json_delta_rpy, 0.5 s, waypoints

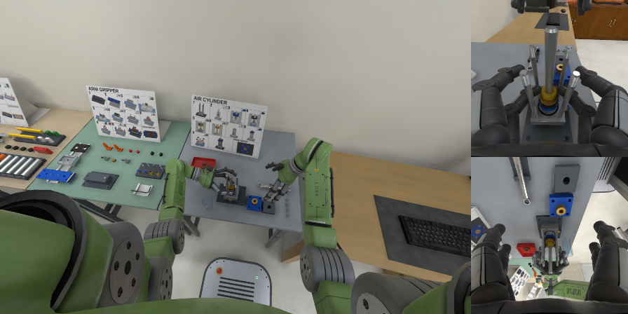R 457 -88 179, 0 41 -91, -100 0 0, 126, tips 18 -74 147, 18 74 147, -18 74 147, -18 -74 147. L 458 81 112, 0 -94 -34, -100 0 0, 73, tips 18 45 147, 18 -44 147, -18 -20 148, -18 20 148. Base. Camera 105 11 826, 58 8 -81, 14 -99 0

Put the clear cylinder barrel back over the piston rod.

{"right": {"position": {"x": 0.0, "y": -0.2, "z": 0.0}, "index": {"index_x": 0.0, "index_y": 0.4, "index_z": -0.1}, "middle": {"middle_x": 0.0, "middle_y": -0.3, "middle_z": -0.2}, "ring": {"ring_x": 0.0, "ring_y": 0.3, "ring_z": -0.4}}, "left": {"position": {"x": 0.0, "y": -0.1, "z": 0.0}, "grip": 0.68, "thumb": {"thumb_x": 0.0, "thumb_y": 5.1, "thumb_z": 0.1}, "index": {"index_x": 0.0, "index_y": -5.9, "index_z": 0.1}, "middle": {"middle_x": 0.0, "middle_y": -21.9, "middle_z": -0.9}, "ring": {"ring_x": 0.0, "ring_y": 20.8, "ring_z": -0.9}}}
